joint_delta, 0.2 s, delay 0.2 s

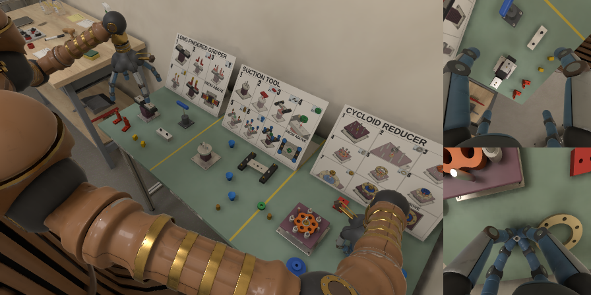R joints 63 85 -116 78 91 -63 62, 684 -562 20, 0 0 -100, 69 -73 0, 10, tips 0 -14 179, 13 0 179, 0 16 179, -16 0 179. L joints -89 -61 98 133 73 -115 126, 449 446 214, 0 0 -100, 0 -100 0, 195, tips 0 110 179, 110 0 179, 0 -110 179, -110 0 179. Torso joints 429. Base. Camera 184 -621 900, 37 57 -73, 81 -59 -6

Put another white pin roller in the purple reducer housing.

R508514512517505486505490t500510494i484500491m500484491r515500492 B500500500
